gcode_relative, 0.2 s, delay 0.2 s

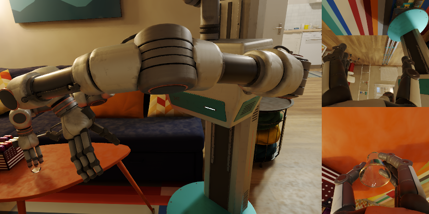R 599 -562 554, 0 0 -100, -3 100 0, 34, tips 0 -28 145, 23 15 145, 0 24 147, -23 15 145. L 481 -5 796, -33 41 -85, -78 -62 0, 126, tips 0 76 145, 23 -74 147, 0 -74 147, -23 -74 147. Base. Camera 671 475 1109, -60 -72 -35, -76 65 -5

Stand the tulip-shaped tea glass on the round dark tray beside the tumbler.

T1 G91 G1 X-0.4 Y-0.7 Z19.7 A0.0 B0.0 C0.0 S18.7
T1 M100 (middle) 0.0 -1.3 -0.6
T1 M100 (ring) 0.0 -1.9 -1.1
